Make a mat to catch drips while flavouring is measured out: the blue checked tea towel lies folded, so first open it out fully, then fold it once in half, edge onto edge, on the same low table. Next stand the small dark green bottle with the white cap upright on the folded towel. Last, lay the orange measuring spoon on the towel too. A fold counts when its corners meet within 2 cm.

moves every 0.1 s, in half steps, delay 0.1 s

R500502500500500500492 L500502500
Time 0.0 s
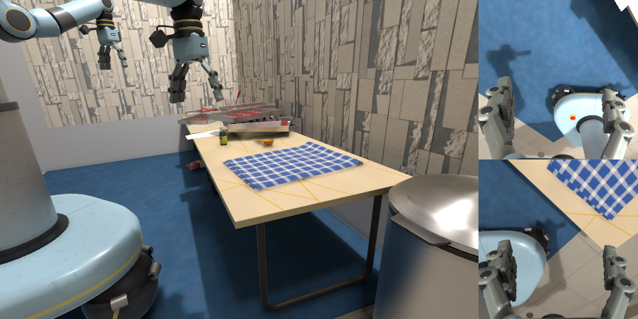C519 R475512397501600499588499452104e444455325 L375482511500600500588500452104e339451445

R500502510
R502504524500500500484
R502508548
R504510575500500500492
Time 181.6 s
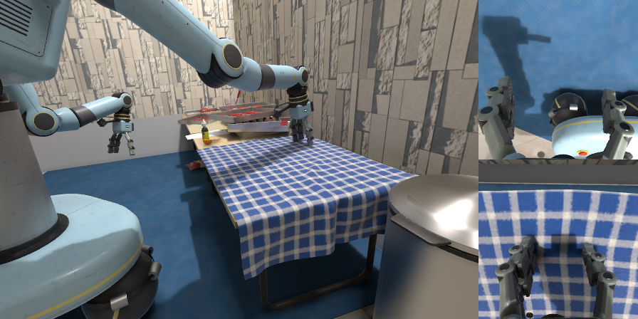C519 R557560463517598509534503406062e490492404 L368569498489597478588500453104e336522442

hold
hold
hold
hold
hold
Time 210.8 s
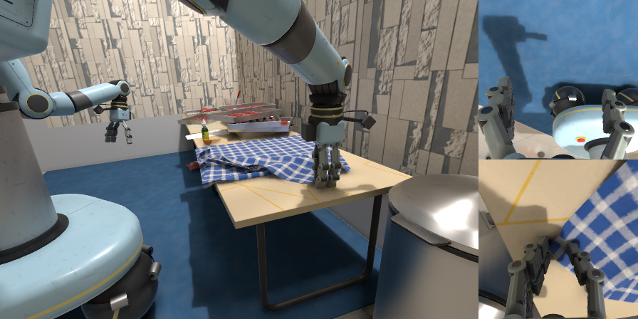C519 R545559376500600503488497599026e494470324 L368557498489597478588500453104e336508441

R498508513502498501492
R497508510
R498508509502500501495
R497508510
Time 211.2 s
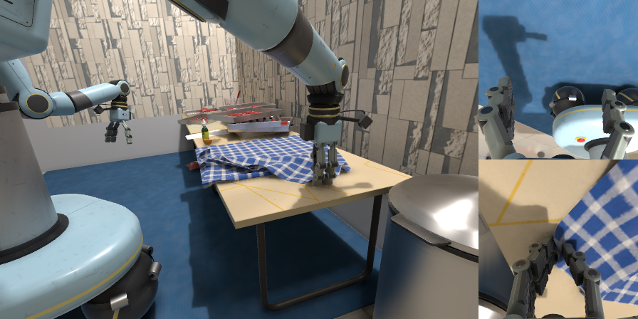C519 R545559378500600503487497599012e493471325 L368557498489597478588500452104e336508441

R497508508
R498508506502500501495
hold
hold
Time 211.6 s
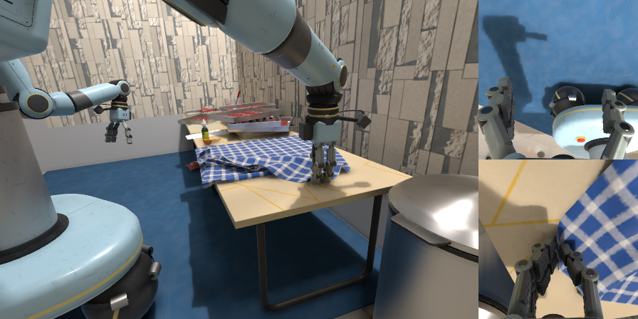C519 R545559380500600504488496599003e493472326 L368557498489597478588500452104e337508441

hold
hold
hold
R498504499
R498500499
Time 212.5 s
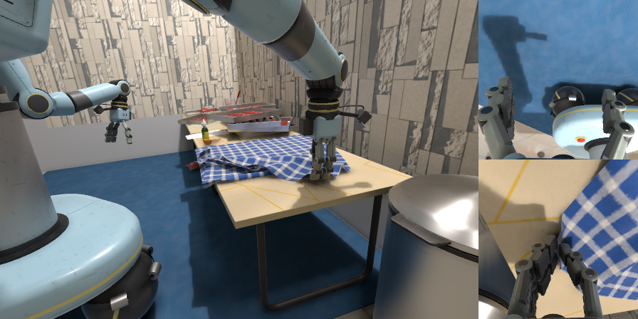C519 R545556380500600504488496599003e494469325 L368557498489597478588500452104e337508441

R500474500
R498482499
R500490500
hold
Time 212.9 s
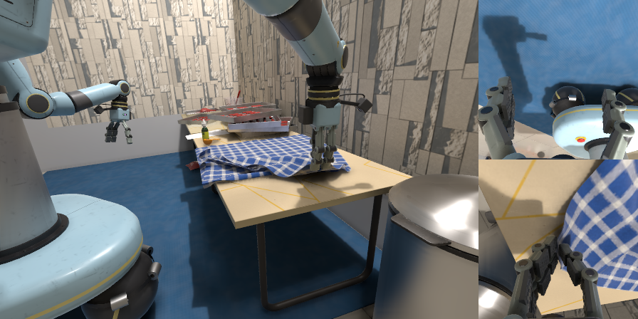C519 R544550380500600504488496599003e497462322 L368557498489597478588500452104e337508441

hold
R500502500
hold
R502496501498500499500
R506486505496502499500
R513470509493504500500
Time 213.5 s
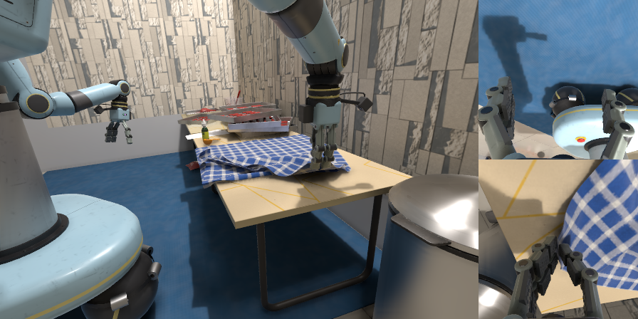C519 R545550380500600504488496599003e498461322 L368557498489597478588500452104e337508441

R521452515490506500500
R525440521488506499500
R528434523486506499500
R527432527488508499500
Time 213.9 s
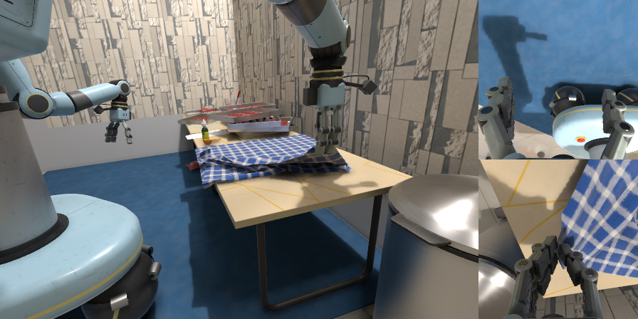C519 R548540383500600497492503600003e501460326 L368557498489597478588500452104e337508441

R522434534491510498500
R517436545497512498500
R509440562506512499500
R504440572510512500500
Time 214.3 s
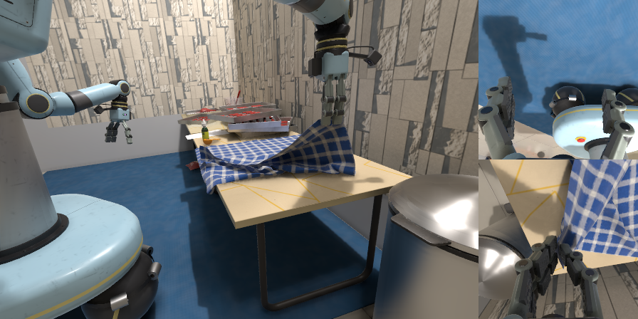C519 R553525390501600491499509600003e503463334 L368557498489597478588500452104e337508441

R499442579514514498500
R500444582517514497500
R498444583518514499500
R498448583517514500500
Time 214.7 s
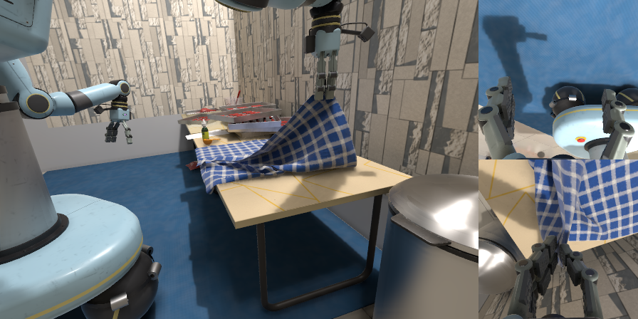C519 R553513406501600501509499600003e504466344 L368557498489597478588500452104e337508441

R499456586516512499500
R502472588515510496500
R501492593514508495500
R503508597511506495500
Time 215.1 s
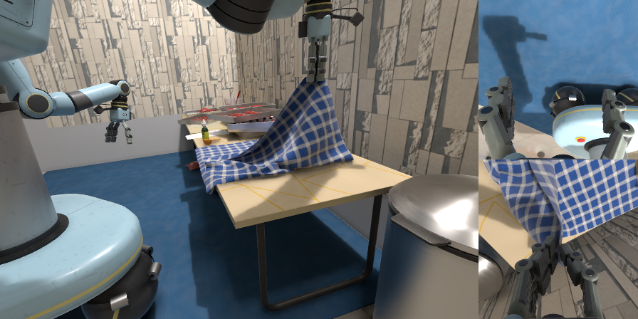C519 R553503425502599512517488598003e504471359 L368557498488597478588500452104e337508441

R505516598511504495500
R506522596512504494500
R507528592510504493500
R508540583510506490500
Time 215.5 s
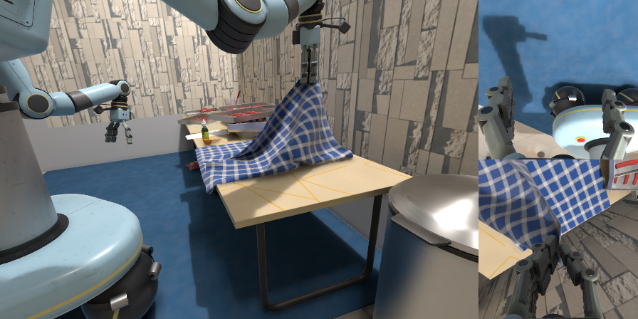C519 R554506445505598520520480596003e500475378 L368557498488597478588500452104e337508441

R513552569508506489500
R518564560508508486500
R520570557508510486500
R519572551508510486500
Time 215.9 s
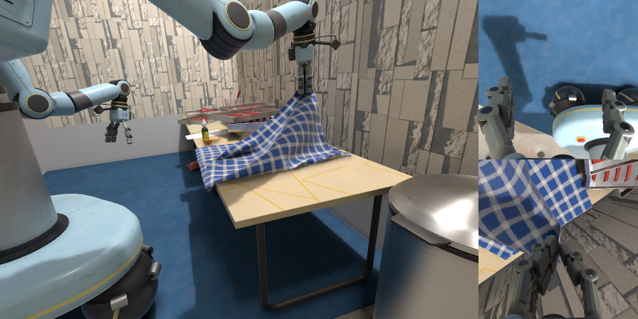C519 R557516461512596525523473594003e495477391 L368557498488597478588500452104e337508441

R519568549508510486500
R516558539507510488500
R511542528504506491500
R509526514502504494500
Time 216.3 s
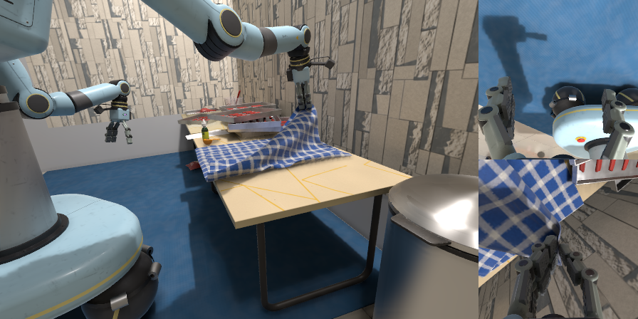C519 R560528471521594528526467591003e490476400 L368557498489597478588500452104e337508441

hold
hold
hold
hold
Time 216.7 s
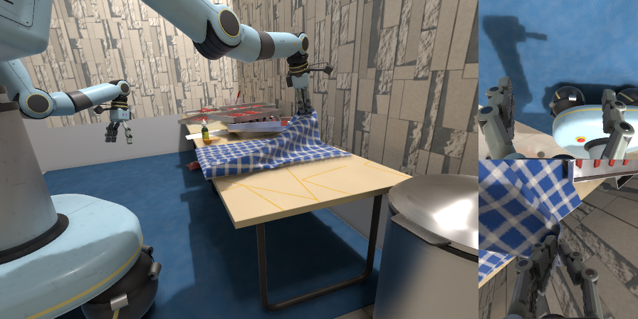C519 R561532473525593528527465590003e490476402 L368557498489597478588500452104e337508441

R500502500
R500512500e500508500 L498510499
R498530499e501528498 L498526496e500522500
R498548496499500502500e502548497 L498546496499500502500e500538500
R500558497e505558496 L500556497e500546500
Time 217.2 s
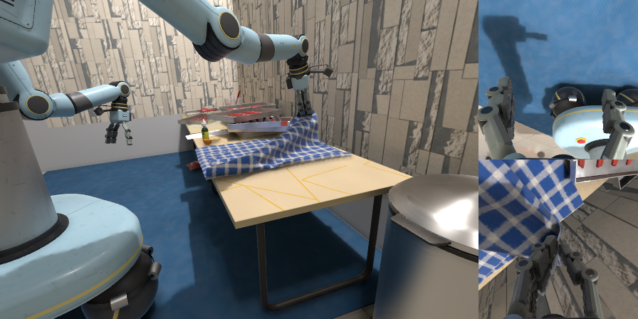C519 R561534473525593528527466590003e490478402 L368558498489597478588500452104e336510441

R501554498e505558496 L500552500e500548500
R502544501e504558495 L500544500e499546502
R500538500e505556494 L502540501e500546503
R500532503e506556495 L502536504501500498500e500546503
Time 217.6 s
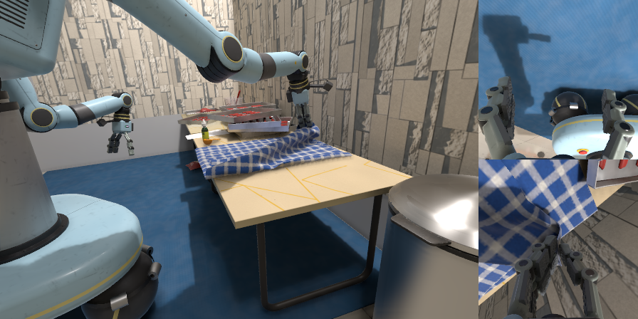C519 R561546473525593527527466590003e490490401 L367570497488597478588500452104e336520441

R500516503501500498500e508548493 L504522505e500540503
R500500503 L502506504501500498500
hold
hold
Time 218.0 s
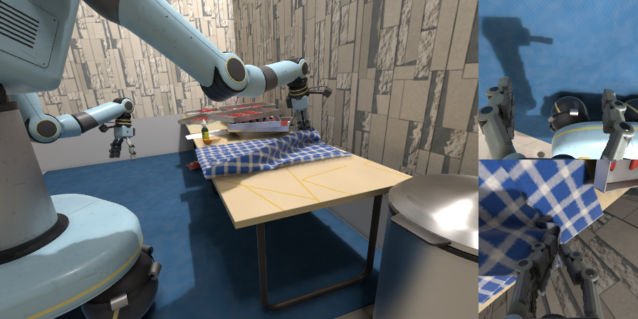C519 R561550473525593528527466590003e491500400 L368575498489597478588500452104e337528441

hold
hold
hold
hold
R500502510504504501500
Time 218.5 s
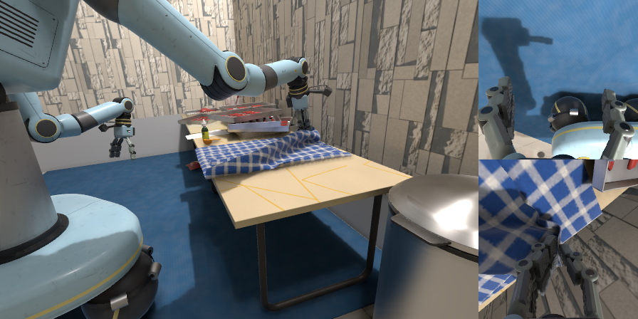C519 R561550473525593528527466590003e491499400 L368575498489597478588499452104e337527441

R501502523510508500500
R500504540513514499500
R499504549516518499500
R496504552516518499500
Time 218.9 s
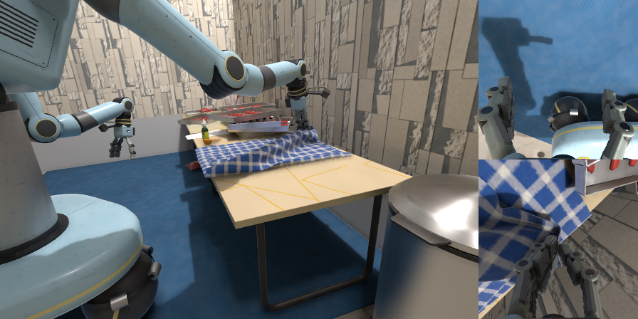C519 R561550478527591531532461586003e491499403 L368575498489597479588500452104e337527441

R499506549517516497500
R499512539514512495500
R499518529511508495500
R499522524509504494500
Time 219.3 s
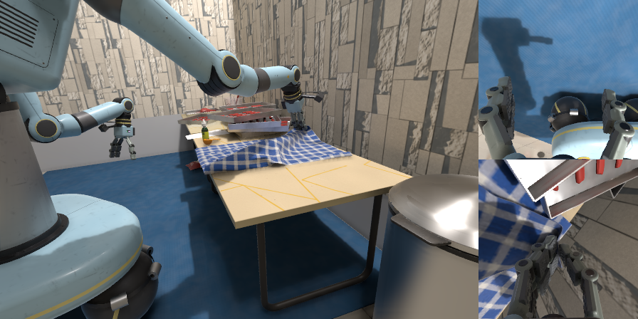C519 R561552489532587538541451577003e488497408 L368575498489597478588500452104e337527441

R500522520509502494500
R499520514506500495500
R500514510505500496500
R500508507
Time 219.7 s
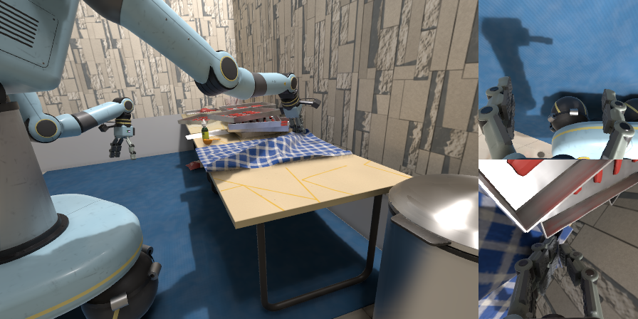C519 R561556493536583542540445574003e487497411 L368575498489597478588499452104e337527441

hold
hold
hold
R503498502500500500526
R507492508500500500540
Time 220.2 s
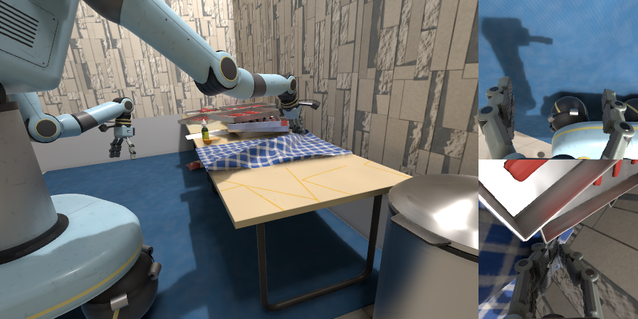C519 R561557493536583543540445573003e486497411 L368575498489597478588499452104e337527441

R506490512
R506490512
R506492509
R506492509
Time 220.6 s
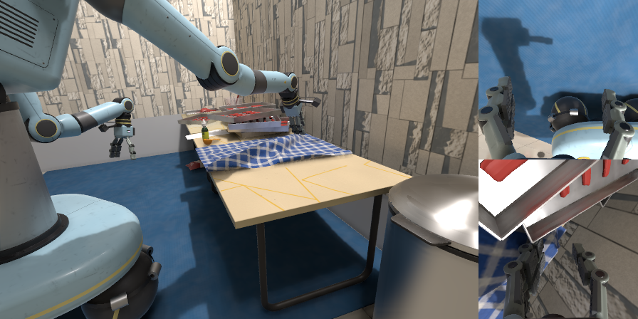C519 R562554495536583543540445573043e487494414 L368575498489597478588500452104e336527441

R502496507
hold
hold
hold
R498488496496500502500
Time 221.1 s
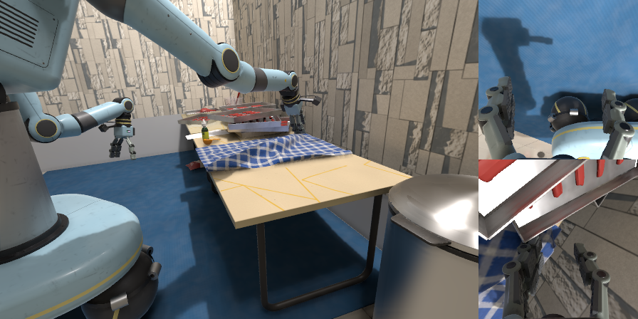C519 R562553496536583543540445573043e488492415 L368575498489597478588499452104e337527441

R494476488494500505500
R491464481492498507500
R490462480490498507500
R490464483490498507500
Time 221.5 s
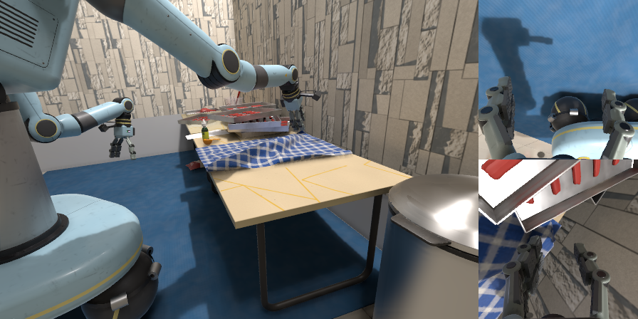C519 R561549494534585540541449575043e488494413 L368575498489597478588499452104e337527441

R492470487492500507500
R496486492
R500496497499500502500
hold
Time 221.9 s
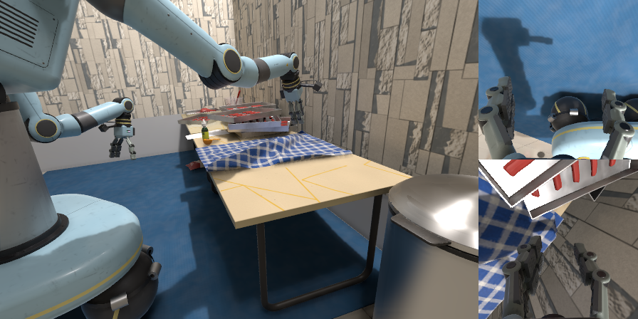C519 R560542492530589535543454578043e489493412 L368575498489597478588499452104e337527441

R500500500
R500498500 L500500500
R500486500e500484503 L500490503e500490500
R500464503e499460502 L502470504503500500500e502472501
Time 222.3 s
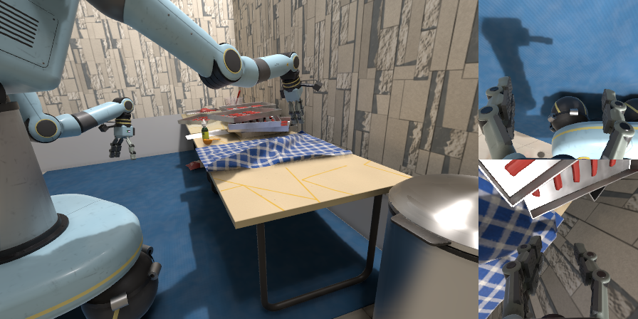C519 R560542491529589535543455578043e489493413 L368575498489597478588500452104e337527441

R500446503501500498500e498442503 L502454504e502456501
R500446500e496434502 L500450500e500452500
R498454499e496434502 L498452499e500452500
R498464499e496434505 L500460497e498452499
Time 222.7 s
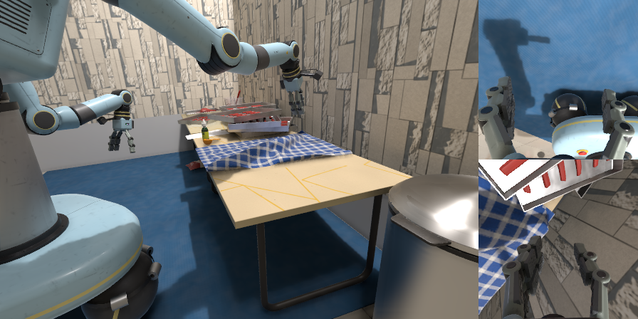C519 R560532492530588536543454578043e489483413 L368566499489597480588500452104e337519442

R498480499e495430506 L498474496e498454499
R500498497499500502500e498454506 L496494495497500500500e498470499
R500504497
hold
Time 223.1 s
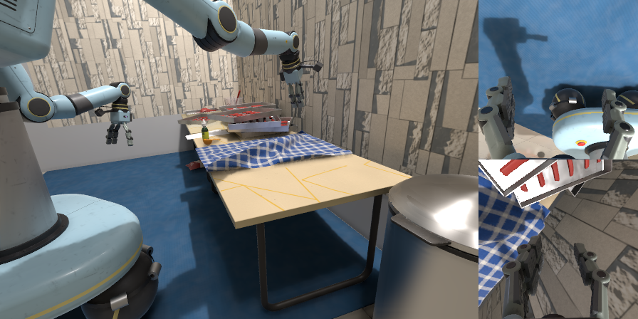C519 R560526492530589536543454578043e488469414 L368559498489597479588500452104e336510441

hold
hold
R491502496499504502500
R479504487499510504500
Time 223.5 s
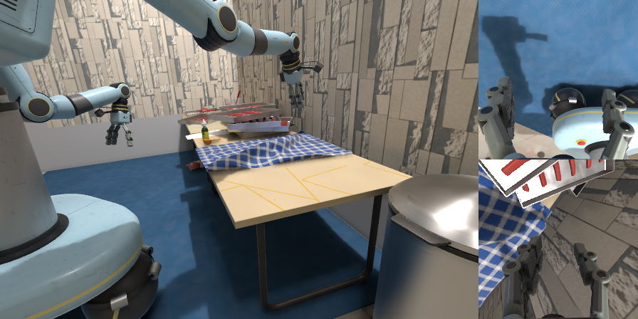C519 R560527491529589535543455578043e488470414 L368560498489597478588499452104e336511441

R462506477500520507500
R451508469498528509500
R440508466498534513500
R437510464498536513500
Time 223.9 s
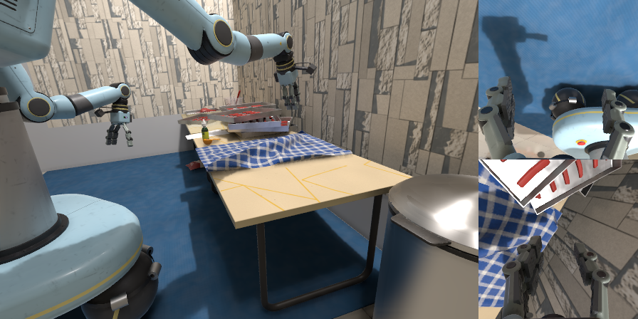C519 R553528487530590531555458572043e484480409 L368560498489597478588499452104e336511441

R436510463498536513500
R436510463497536515500
R436510463498536516500
R436510463498536516500
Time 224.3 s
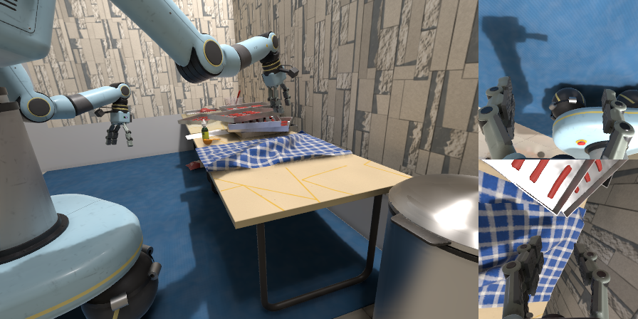C519 R539530479528593522576464555043e477490403 L368560498489597478588499452104e336511441

R434510461497536515500
R434510461497534515500
R431512462497534515500
R428514462497534515500
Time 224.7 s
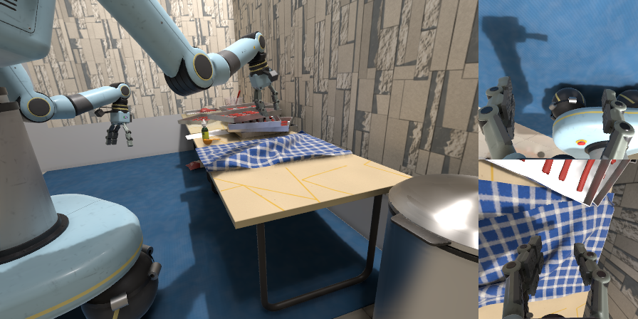C519 R526531471523596514590473534043e471496398 L368560498489597478588499452104e336511441

R421518459497530518500
R412524458497528518500
R405528457497526518500
R403530456499524519500
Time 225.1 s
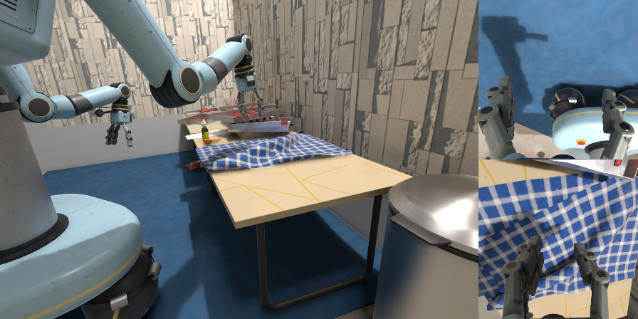C519 R509534463515598508598484513043e463503392 L368560498489597478588499452104e336511441

R402532455497522520500
R403534456496524519500
R411540459495526516500
R423546463493526512500
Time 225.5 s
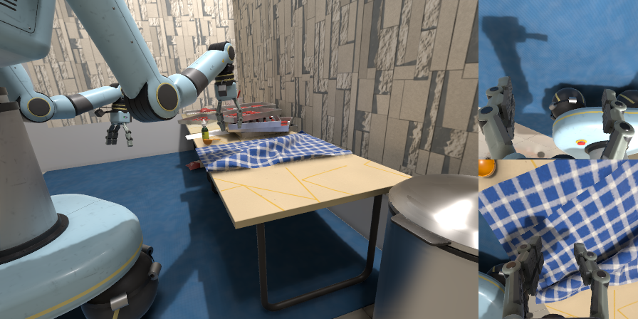C519 R489540453504600505600496495043e451509384 L368560498489597478588499452104e336511441

R443540473493522510500
R463528483495516506500
R483516493
hold
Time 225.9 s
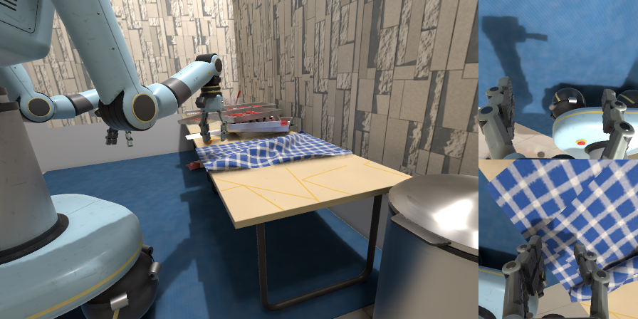C519 R477548447498600501598502479043e441512379 L368560498489597478588499452104e336511441

hold
hold
R508514499500504500500
R517528497500508500500
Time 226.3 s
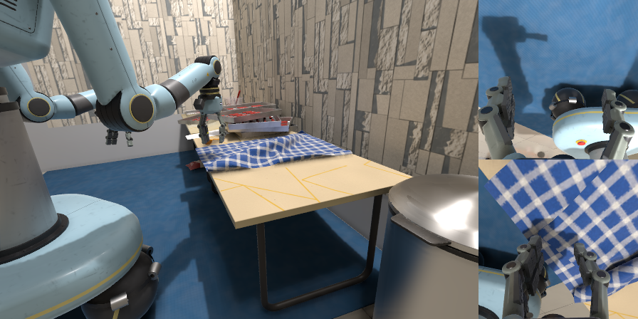C519 R476549447498600501598502479043e440512379 L368560498489597478588499452104e336511441

R514534498
R506532499500502500500
R500528500
R500522500
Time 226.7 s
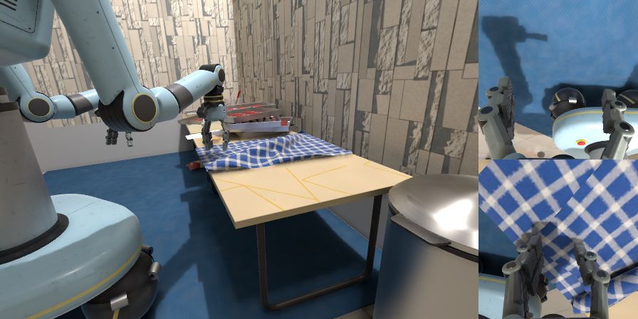C519 R478555447498600501597503475043e442512378 L368560498489597478588499452104e336511441

R500512500
hold
hold
R498512499
R498520499
